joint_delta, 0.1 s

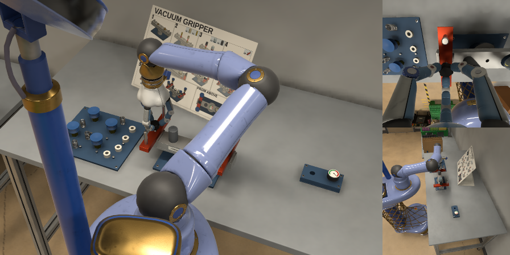R joints -138 -69 -91 112 -71 82 -156, 472 98 143, 0 0 -100, -72 -69 0, 24, tips 0 -20 146, 17 9 146, -18 9 145. Torso joints 570. Base. Camera -602 -137 1145, 73 9 -68, 13 -99 1

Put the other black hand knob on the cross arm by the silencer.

R500498496502496497500485t500509496i491493495m510495496
